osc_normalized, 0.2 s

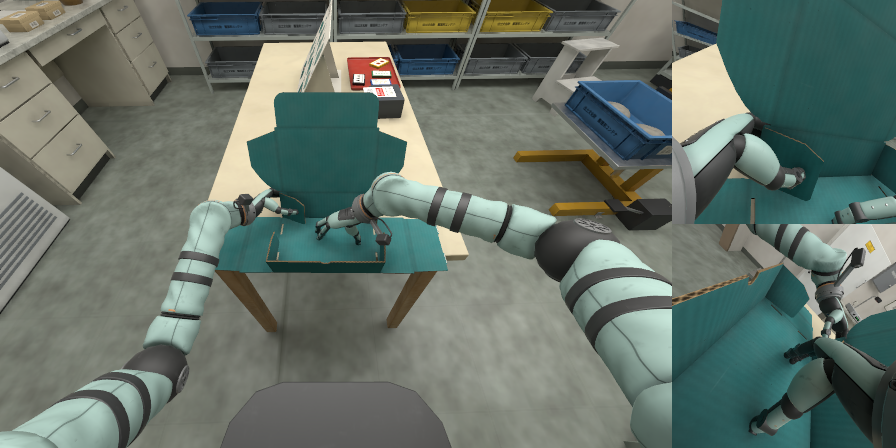R 504 -7 793, 2 3 -100, 18 98 3, 81, tips 13 -10 103, 18 89 104, 3 91 105. L 583 108 828, 4 -90 -44, -99 -11 13, 35, tips 13 -17 104, 18 -64 105, 3 -64 104. Base. Head 0 45. Camera 149 0 1335, 59 0 -80, 0 -100 0

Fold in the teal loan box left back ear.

[0.000, 0.000, 0.000, 0.000, 0.000, 0.000, -0.79, 0.000, 0.000, 0.000, 0.000, 0.000, 0.000, -0.001, -0.007, -0.006, -0.022, 0.003, 0.004, 0.009, -0.208, -0.095, 0.30, 0.000, 0.000, 0.000, -0.001, 0.011, 0.005, 0.000, 0.011, 0.002, 0.000, 0.000, 0.000, 0.000, 0.000]
